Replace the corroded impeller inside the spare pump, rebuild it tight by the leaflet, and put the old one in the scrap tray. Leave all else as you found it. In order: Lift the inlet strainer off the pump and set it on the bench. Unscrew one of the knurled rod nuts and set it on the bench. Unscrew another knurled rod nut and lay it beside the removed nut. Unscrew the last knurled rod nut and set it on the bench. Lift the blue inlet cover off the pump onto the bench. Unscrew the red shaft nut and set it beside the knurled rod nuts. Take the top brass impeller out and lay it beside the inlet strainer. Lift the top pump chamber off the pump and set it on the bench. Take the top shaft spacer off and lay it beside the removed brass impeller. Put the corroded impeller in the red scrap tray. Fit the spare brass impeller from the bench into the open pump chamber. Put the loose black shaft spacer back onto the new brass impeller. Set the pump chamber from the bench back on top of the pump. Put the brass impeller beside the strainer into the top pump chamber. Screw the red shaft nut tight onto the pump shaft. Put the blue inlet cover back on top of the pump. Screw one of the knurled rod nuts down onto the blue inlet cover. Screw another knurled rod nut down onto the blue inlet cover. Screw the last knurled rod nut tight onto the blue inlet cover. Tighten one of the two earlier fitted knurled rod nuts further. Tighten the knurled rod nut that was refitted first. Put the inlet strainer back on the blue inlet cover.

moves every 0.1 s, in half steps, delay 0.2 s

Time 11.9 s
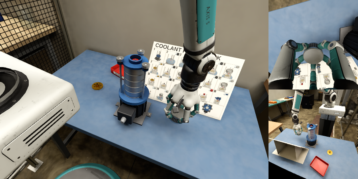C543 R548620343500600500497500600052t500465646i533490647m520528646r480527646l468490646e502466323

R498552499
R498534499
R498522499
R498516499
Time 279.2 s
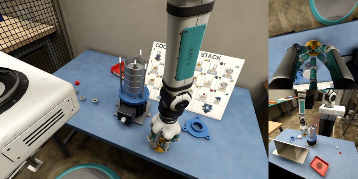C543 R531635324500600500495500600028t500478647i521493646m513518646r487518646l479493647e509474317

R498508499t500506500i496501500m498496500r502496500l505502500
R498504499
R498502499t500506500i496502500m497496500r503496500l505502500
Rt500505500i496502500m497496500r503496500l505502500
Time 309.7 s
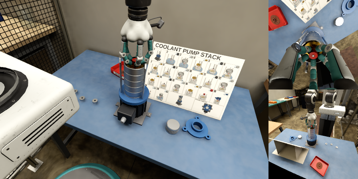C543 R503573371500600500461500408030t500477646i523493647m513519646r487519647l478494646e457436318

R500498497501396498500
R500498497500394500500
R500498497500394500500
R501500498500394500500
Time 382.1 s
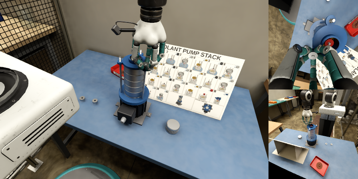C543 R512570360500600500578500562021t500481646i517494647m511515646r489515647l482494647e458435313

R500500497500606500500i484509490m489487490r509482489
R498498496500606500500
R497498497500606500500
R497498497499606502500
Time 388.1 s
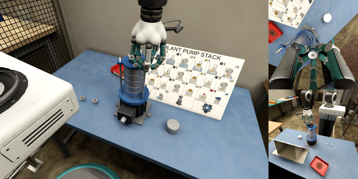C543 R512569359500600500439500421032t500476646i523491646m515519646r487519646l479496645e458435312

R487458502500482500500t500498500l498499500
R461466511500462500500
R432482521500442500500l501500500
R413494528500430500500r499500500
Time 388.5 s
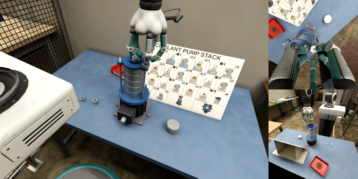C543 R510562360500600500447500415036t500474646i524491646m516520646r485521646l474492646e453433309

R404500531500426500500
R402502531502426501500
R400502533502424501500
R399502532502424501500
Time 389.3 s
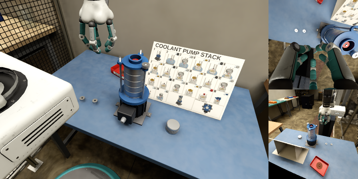C543 R469561374501600500552500414036t500474646i525491646m516521646r484521646l475492646e440431304

R404528531502412501500
R413544528500406503500
R425562525500402503500
R440578520500404503500
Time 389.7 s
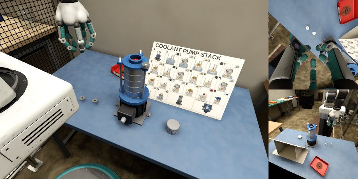C543 R450565380501600500589499454036t500474646i525491646m516521646r484521646l475492646e438431308

R456590515502406501500
R471598509502412501500
R483604504502420501500
R494606500502426501500
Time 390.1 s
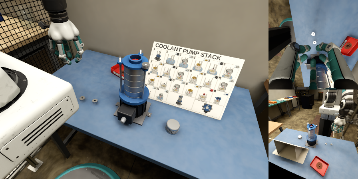C543 R436584385501600500595499532036t500474646i525491646m516521646r484521646l475492646e436436325

R501604498502428501500
R503604497502430501500
R501602498502432501500
R500592497500438500500
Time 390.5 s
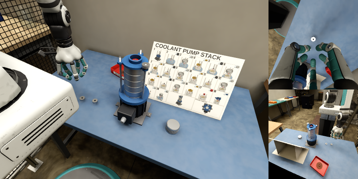C543 R434607386500600500563500578036t500474646i525491646m516521646r484521646l475492646e435447347

R501576496500448500500
R501552496502464501500
R501530496502478501500
R501512498503488500500
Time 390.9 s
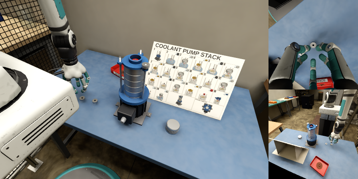C543 R434626386500600499525501597036t500474646i525491646m516521646r484521646l475492646e435463363

hold
R500500497500500500500
hold
hold
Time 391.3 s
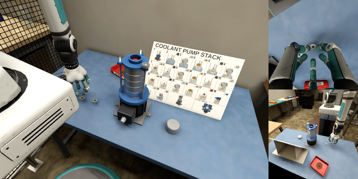C543 R434629386500600500517500599036t500474646i525491646m516521646r484521646l475492646e435466365

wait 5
R501496498
hold
hold
R501498498
hold
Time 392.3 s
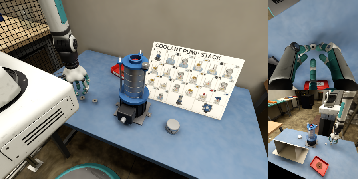C543 R434629386500600500517500598036t500474646i525491646m516521646r484521646l475492646e435466365

hold
R501506498
R501516498
R503530497
R501540498
R501542498
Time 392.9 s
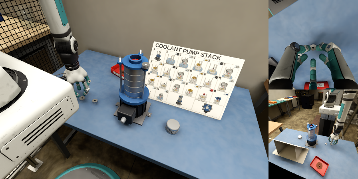C543 R434631386500600500517500598036t500474646i525491646m516521646r484521646l475492646e435468367

R500538497
R500528497
R500516497t500501500i500501500m499500500r501499500l501500500
R501508498t500504500i497502500m497497500r503497500l504501500
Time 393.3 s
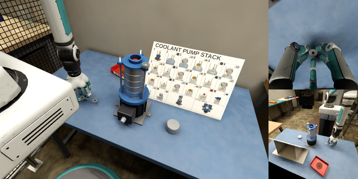C543 R434640386500600500517500598036t500474646i525491646m516521646r484521646l475492646e435476372

R501506498
Rt500504500i496501500m497497500r503496500l504502500
Rt500504500i496501500m497497500r503496500l504502500
Rt500504500i496501500m497497500r503496500l504502500
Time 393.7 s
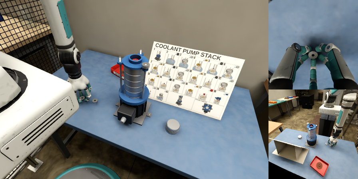C543 R434643386500600500517500598031t500477646i523493646m514519646r486519646l477492646e435479373

Ri496501500m498496500r503496500l505501500
Rt500499500i498501500m501500500r500500499l501500500
Rt500505497i494502497m496494496r504494496l507502496
R500498497t500510495i488504493m492489493r508488492l513504493
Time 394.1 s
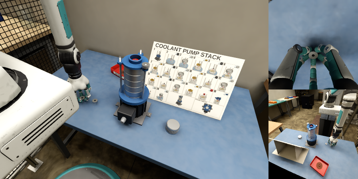C543 R434643386500600500517500598025t500479647i520493647m512517647r488516648l481494647e435479373

R500488497t500514493i483506490m489485490r511484490l517506490
R501476496500498500500
R503460497500488500500i484504491
R501446498500476500500r511486490
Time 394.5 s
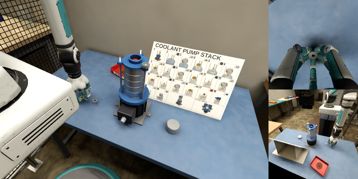C543 R434642386500600500517500598022t500481646i519494646m511516646r489515646l482494646e435478373

R501426498500462500500m491486491
R500410497500452500500
R500400497500448500500
R501396498500446500500
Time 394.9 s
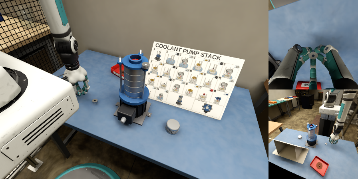C543 R434628386500600500495500600021t500481646i518494646m510516646r489515646l482494646e435468366

R501396498500444500500
R501398498500444500500
R500398497498446499500r512487490l516507490
R501396498498446499500
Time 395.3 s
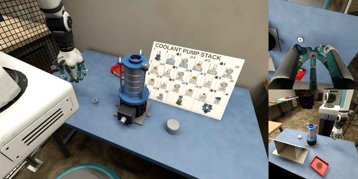C543 R434606386500600501455499589021t500481646i518494646m511516646r489515646l482494646e435450350

R505398497499442502500
R515400495499440502500
R530402489500436500500
R543408484498432499500
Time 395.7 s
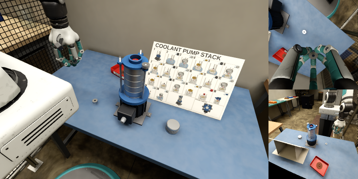C543 R435584386500600500422499563021t500481646i518494646m511515646r490515646l482494646e436438330

R558422479498430499500
R572434478500430500500
R584450473500434500500
R591464471498438499500
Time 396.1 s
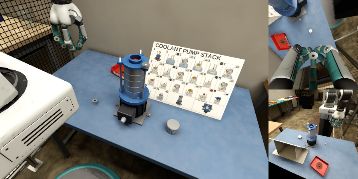C543 R445565382500600500401500517021t500481646i518494646m511515646r490515646l482494646e437432311

R596476469498442499500
R598482469500444497500
R600484467500446497500
R598486469498446499500
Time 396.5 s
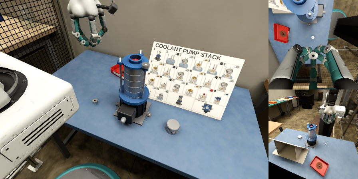C543 R465558376499600500404499471021t500481646i518494646m511515646r490515646l482494646e439431302

R589492474498452499500
R575502477501460498500
R546514484501476498500
R519520493500490497500
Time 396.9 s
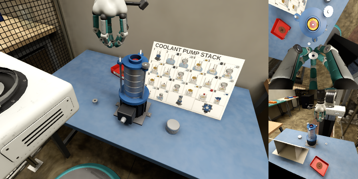C543 R484555370499600500422499438021t500481646i518494646m511515646r490515646l482494646e441431302

R505514497
hold
R500500497500500500500
Ri484504491r510486491
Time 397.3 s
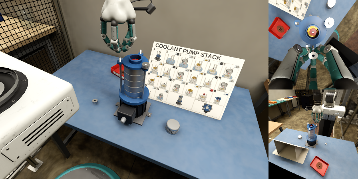C543 R489558369500600500427500432021t500481646i518494646m511515646r490515646l482494646e443431304

R501498498
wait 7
R501506498
R501516498
R500520497
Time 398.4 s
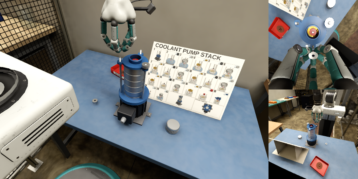C543 R489558369500600500427500432021t500481646i518494646m511515646r489515646l482494646e444431305

R498520499
R498518499
R501518498
R503518497
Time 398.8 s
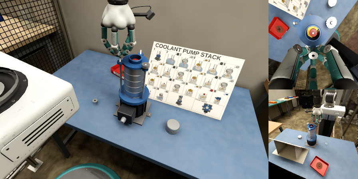C543 R489563369500600500427500432021t500481646i518494646m511515646r489515646l482494646e445432307

R500518497
R500516497
R500514497
R501508498
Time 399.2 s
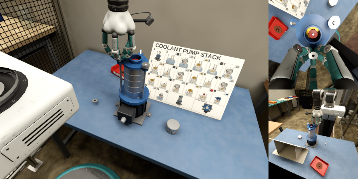C543 R489567369500600500427500432021t500481646i518494646m511515646r489515646l482494646e447432310

hold
hold
R501500498500514500500
R501500498500530500500
